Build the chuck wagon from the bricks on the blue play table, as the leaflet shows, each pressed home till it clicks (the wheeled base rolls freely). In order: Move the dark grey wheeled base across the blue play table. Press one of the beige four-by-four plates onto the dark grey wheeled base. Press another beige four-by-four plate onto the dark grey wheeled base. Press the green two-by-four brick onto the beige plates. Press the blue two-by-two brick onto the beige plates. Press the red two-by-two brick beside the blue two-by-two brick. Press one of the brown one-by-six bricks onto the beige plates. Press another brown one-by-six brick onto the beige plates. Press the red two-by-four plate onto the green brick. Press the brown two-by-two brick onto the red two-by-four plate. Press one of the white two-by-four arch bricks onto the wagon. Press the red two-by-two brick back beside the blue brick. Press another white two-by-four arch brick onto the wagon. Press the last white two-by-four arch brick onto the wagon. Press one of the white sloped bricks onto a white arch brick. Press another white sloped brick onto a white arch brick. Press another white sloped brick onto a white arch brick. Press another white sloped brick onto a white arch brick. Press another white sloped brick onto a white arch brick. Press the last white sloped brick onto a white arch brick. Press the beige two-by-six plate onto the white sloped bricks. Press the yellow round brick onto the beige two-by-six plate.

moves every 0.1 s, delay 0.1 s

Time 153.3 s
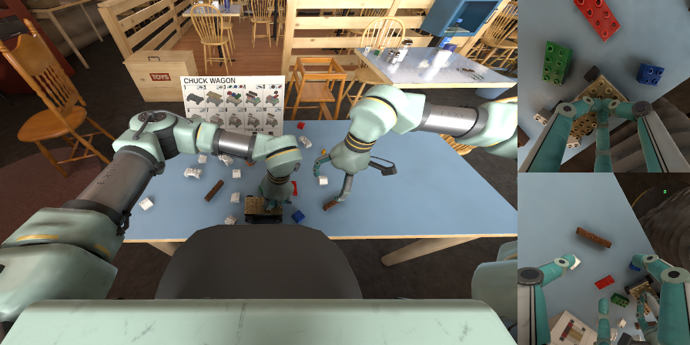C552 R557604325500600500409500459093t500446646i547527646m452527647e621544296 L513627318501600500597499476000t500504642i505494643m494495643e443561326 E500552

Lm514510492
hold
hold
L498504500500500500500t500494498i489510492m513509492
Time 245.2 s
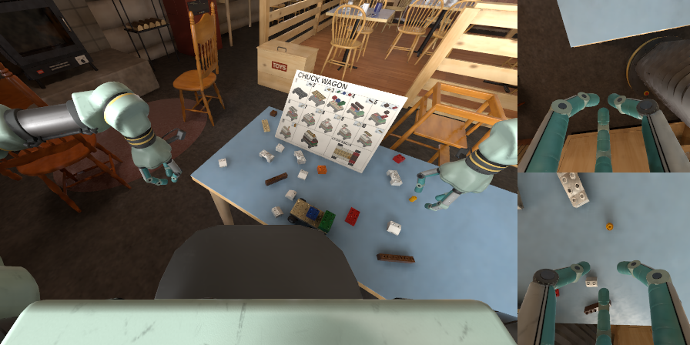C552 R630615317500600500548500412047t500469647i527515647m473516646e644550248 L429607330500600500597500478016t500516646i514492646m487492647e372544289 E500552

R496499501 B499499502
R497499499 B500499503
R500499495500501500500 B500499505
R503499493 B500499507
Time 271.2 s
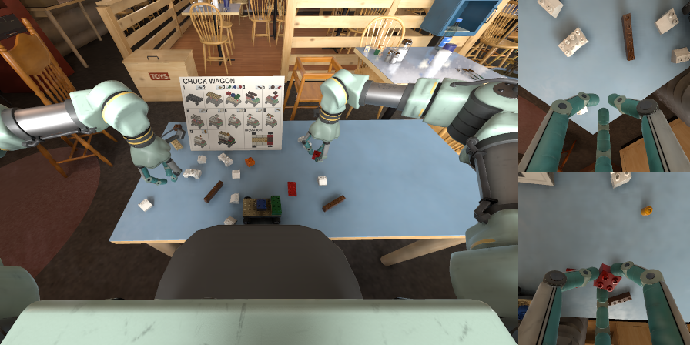C552 R551613361501600500591499460026t500484643i520508645m478510646e600540312 L430605330500600500597499477016t500516646i514492646m487492647e372542290 E500552

R451500465499492500500
R452499466499492500500
R452500466499492500500
R452500465499492499500
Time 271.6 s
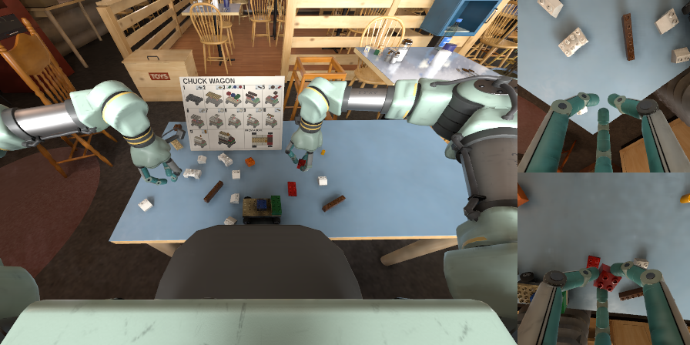C552 R536613350502600499595498468026t500484643i520508645m478510646e595540315 L430605330501600500597499477016t500516646i514492646m487492647e372542290 E500552

R451500464499492499500
R451500464499492499500
R451500465499492499500
R451500465499492499500m515497494
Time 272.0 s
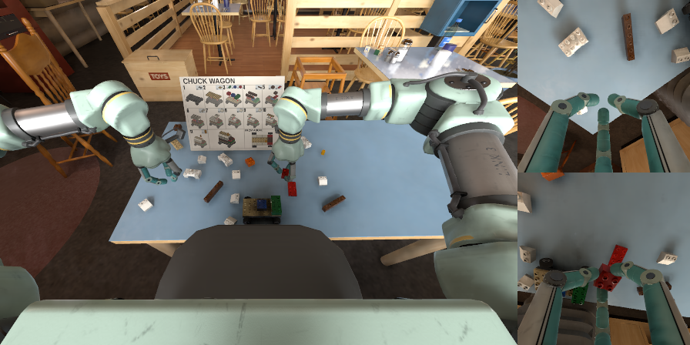C552 R521614340504600498597496476026t500484643i520508645m478510646e585540319 L430605330501600500597499477016t500516646i514492646m487492647e372542290 E500552

R451500466499491499500
R451500466499492499500
R451500466499492499500t499500500
R451501466499492499500t499500500
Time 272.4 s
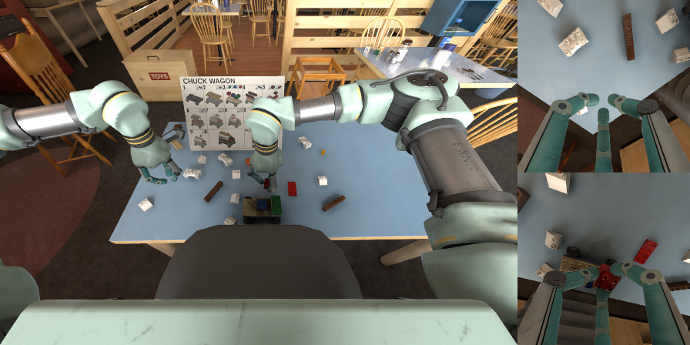C552 R505614330506600498599494485025t500484643i520508645m478510645e572541323 L430605330501600500597499477016t500516646i514492646m487492647e372542290 E500552

R452503467500492500500t499501500
R460512472500493500500t499501500
R470521478500494500500t499501499
R482526486t499500499
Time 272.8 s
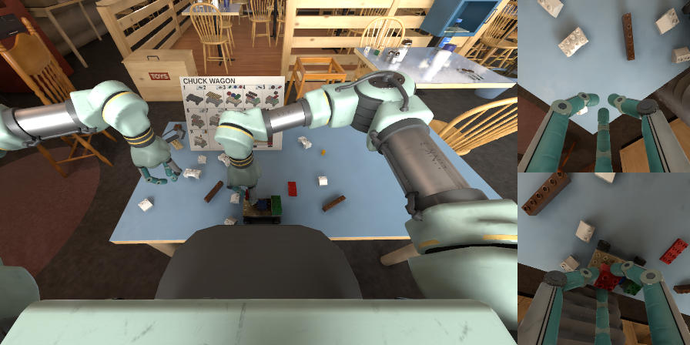C552 R491616320507600498600493493025t500484643i520508645m478510645e557542325 L430605330501600500597499477016t500516646i514492646m487492647e373542290 E500552

R491524493
R497516497500499500500t499500500
R500508499t500501500i488497495m512496495
hold
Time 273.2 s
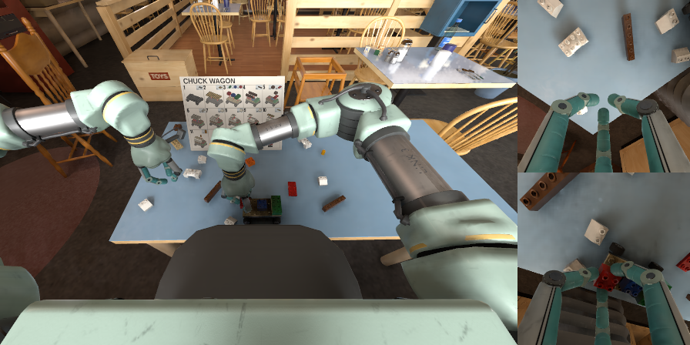C552 R487623318507600498600493496026t500483643i520508645m478510645e551547325 L430605330501600500597499477016t500516646i514492646m487492647e373542290 E500552

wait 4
R502499499
Ri488498496m513498496
hold
R502498499
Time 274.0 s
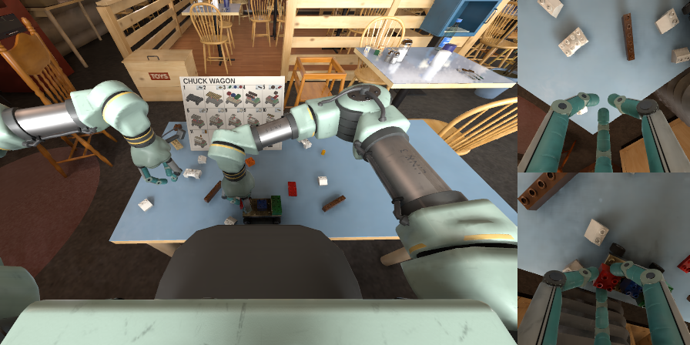C552 R487624318507600498600493496025t500483643i520508645m478509645e551548326 L430605330501600500597499477016t500516646i514492646m487492647e373542290 E500552

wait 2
R501499499
hold
R502499499
R505499497500499500500
R506499497
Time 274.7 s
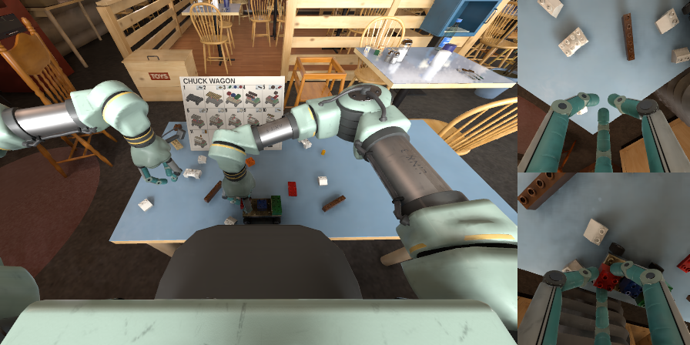C552 R488624318507600498600493496026t500483643i520508645m478509645e551548326 L430605330501600500597499477016t500516646i514492646m487492647e373542290 E500552

R506499497500498500500
hold
R503498498
hold
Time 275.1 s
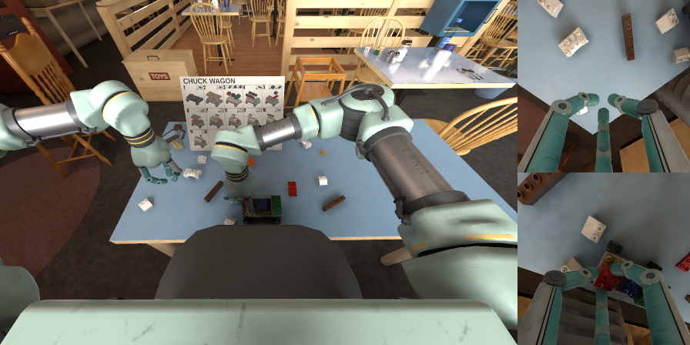C552 R489624317507600498600493498026t500483643i520508645m478509645e552548326 L430605330501600500597499477016t500516646i514492646m487492647e372542290 E500552

hold
R501499499
hold
hold
hold
R501499499m513498495
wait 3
R501499499
hold
R502500499
hold
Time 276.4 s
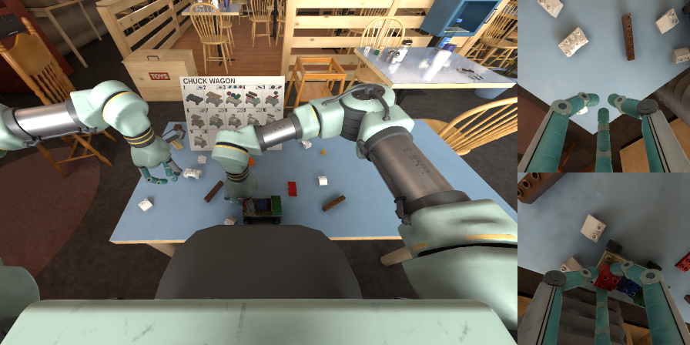C552 R489624317507600498600493498025t500483643i521508645m478509645e552547326 L430605330501600500597499477016t500516646i514492646m487492647e373542290 E500552

hold
R501500499
hold
R501500500i487499495
R501500500
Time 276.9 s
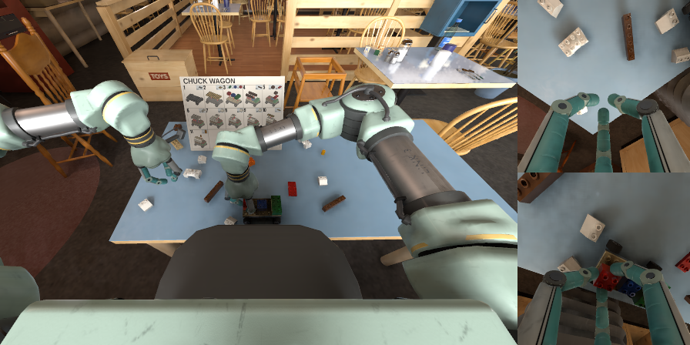C552 R490624317507600498600493498025t500483643i521508645m478509645e553548326 L430605330501600500597499477016t500516646i514492646m487492647e372542290 E500552

hold
R501500499
hold
R501500498
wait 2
R501500499
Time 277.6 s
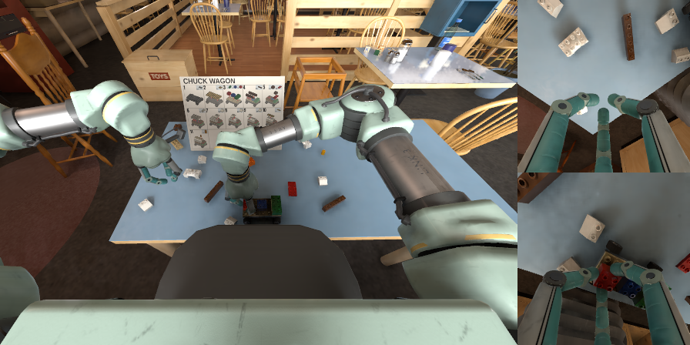C552 R490625317507600498600493498025t500483643i520508645m478509645e553548326 L430605330501600500597499477016t500516646i514492646m487492647e373542290 E500552

hold
hold
R501500499
R500501499t500502499
Ri488499496
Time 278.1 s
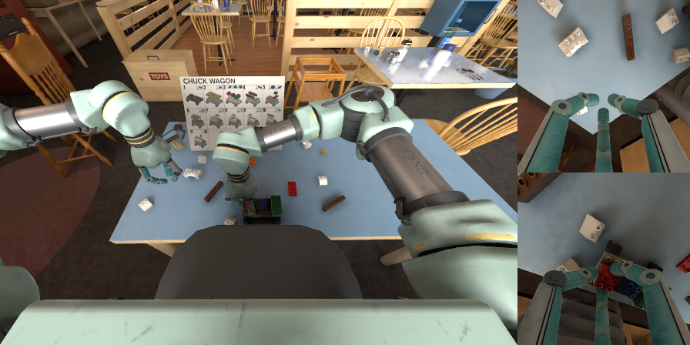C552 R490625317507600498600493498025t500483643i520508645m478509645e553548326 L430605330501600500597499477016t500516646i514492646m487492647e373542290 E500552

hold
R501499499
Rt500501500
hold
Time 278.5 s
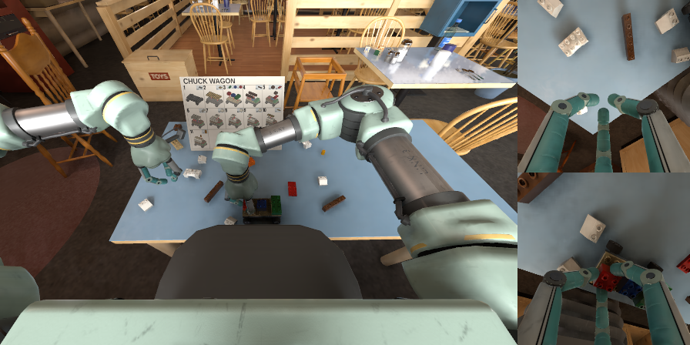C552 R489625317507600498600493498025t500484643i520508645m478509645e552548326 L430605330501600500597499477016t500516646i514492646m487492647e373542290 E500552

hold
hold
hold
R501498499
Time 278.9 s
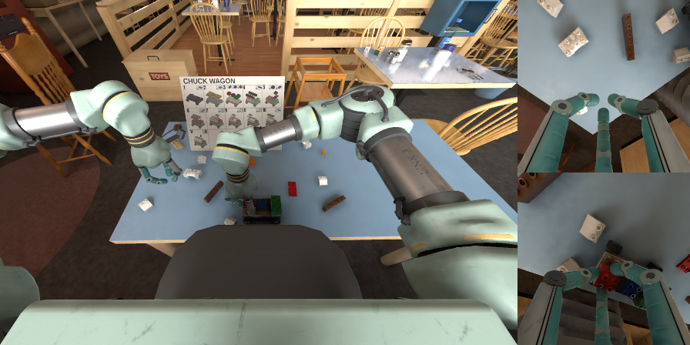C552 R489625317507600498600493498025t500484643i520508645m478509645e553548326 L430605330501600500597499477016t500516646i514492646m487492647e373542290 E500552

R501497499
R500497499500501500500
R499497499
hold
